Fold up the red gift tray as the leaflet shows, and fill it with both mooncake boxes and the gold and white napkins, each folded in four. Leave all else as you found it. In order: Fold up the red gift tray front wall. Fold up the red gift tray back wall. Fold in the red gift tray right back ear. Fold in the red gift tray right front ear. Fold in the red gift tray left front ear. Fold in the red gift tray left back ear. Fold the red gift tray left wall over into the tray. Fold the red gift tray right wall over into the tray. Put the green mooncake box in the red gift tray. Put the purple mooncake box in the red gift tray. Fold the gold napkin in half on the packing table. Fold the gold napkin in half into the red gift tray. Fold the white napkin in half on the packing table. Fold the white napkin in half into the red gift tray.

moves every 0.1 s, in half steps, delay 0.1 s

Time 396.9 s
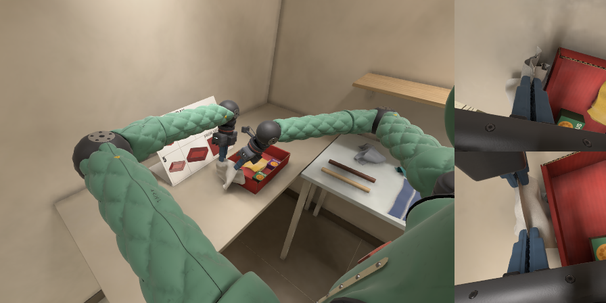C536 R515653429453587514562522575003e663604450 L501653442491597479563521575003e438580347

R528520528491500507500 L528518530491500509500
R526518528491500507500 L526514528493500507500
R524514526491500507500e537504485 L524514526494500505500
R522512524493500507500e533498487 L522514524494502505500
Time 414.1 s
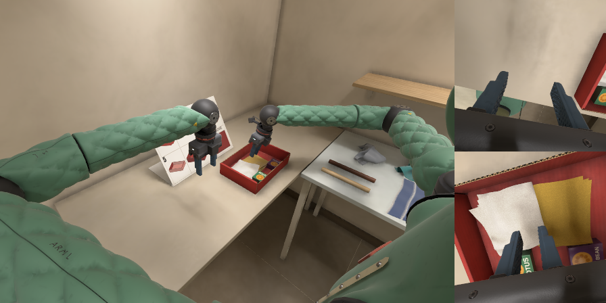C536 R536658463479598507564509577031e674601447 L486634404501600500565500576060e407573304

R517438439504498496500e504478500
R520454425504496496506e502480500
R521468415504496496500
R521474411502496496506
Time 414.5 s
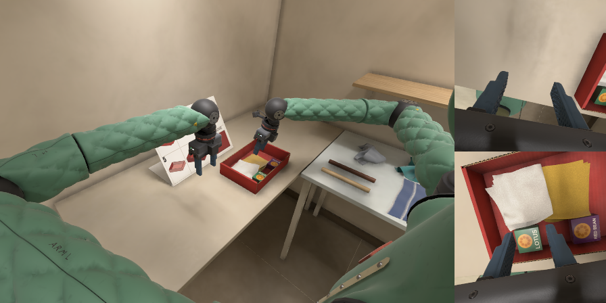C536 R540647450481598510562504578043e676595447 L486634403501600500565500576060e407573304

R521474413502496496500
R521474413502494496506
R521474411504494496500
R521474411504496496505e490486505
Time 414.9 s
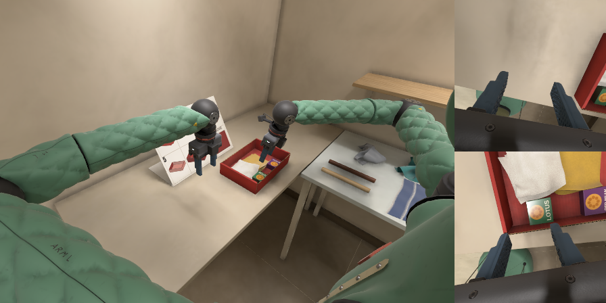C536 R545642432483598511559501580055e678594446 L486634403501600500565500576060e407574304

R521474411504496496500 Le503502508
R519474417502496496500
R513482445
R504492476500498498500
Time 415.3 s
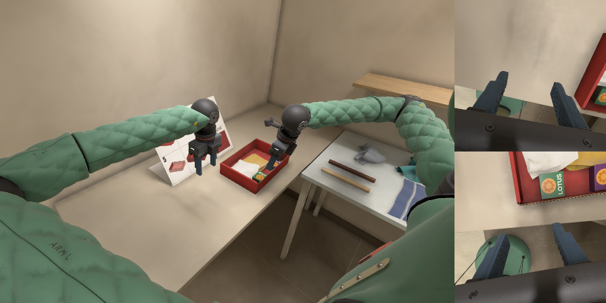C536 R549637415485598514557497582060e676590447 L486634403501600500565500576060e407573304

R500496496
hold
hold
hold
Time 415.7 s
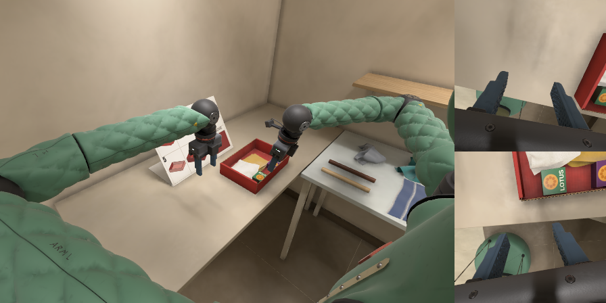C536 R549637415485598514557497582060e676590447 L486634404501600500565500576060e408573305

hold
hold
hold
R500498498
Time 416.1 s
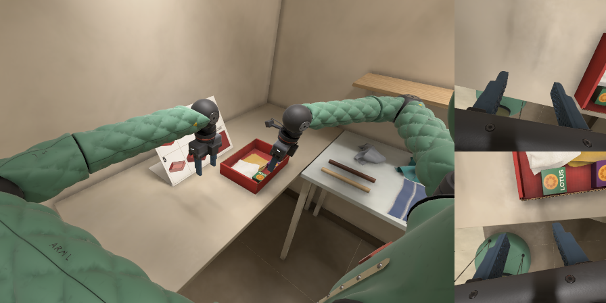C536 R549637415485598514557497582060e675590447 L486634403501600500565500576060e407573304

hold
hold
hold
hold
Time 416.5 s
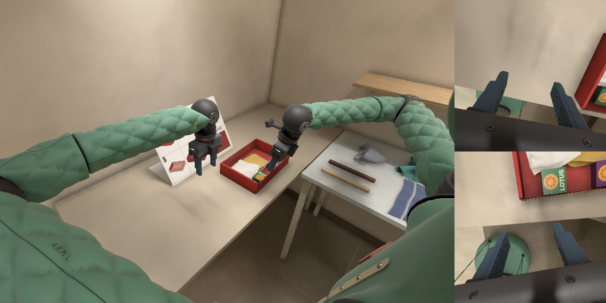C536 R549637415485598514557497582060e676590447 L486634403501600500565500576060e407573304

done
